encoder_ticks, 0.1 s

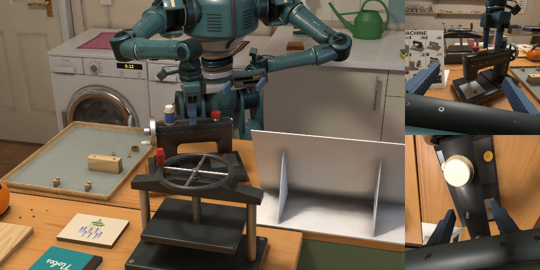R joints 79 43 -71 76 -101 99 -47, 553 -288 217, 0 0 -100, -98 20 0, 62. L joints 65 27 -106 124 -34 -63 -95, 415 -72 229, 76 -64 -6, -64 -74 -21, 110. Torso joints 505. Base. Camera 2088 -742 888, -87 27 -42, 31 95 -3
2950,2532,1238,2910,904,3176,1511,62,2788,2357,847,3464,1658,1336,968,110,505,0,0,2048

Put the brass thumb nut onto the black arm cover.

2979,2539,1250,2938,923,3216,1522,65,2788,2356,847,3465,1659,1335,967,110,505,0,0,2048
